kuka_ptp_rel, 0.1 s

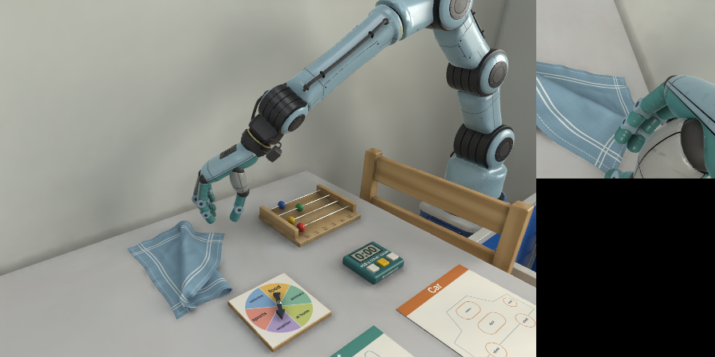R joints -81 27 12 82 -35 28 53, 409 795 808, 1 2 -100, 57 82 2, 30, tips 18 32 148, 25 80 149, 5 80 149, -15 80 145, -32 82 130. Camera -239 1174 1267, 71 -55 -45, -61 -79 1

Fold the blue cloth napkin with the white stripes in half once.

PTP_REL {A1 0.07, A2 0.16, A3 -0.50, A4 0.60, A5 -0.26, A6 -0.24, A7 0.26}
GRIP(29.9)
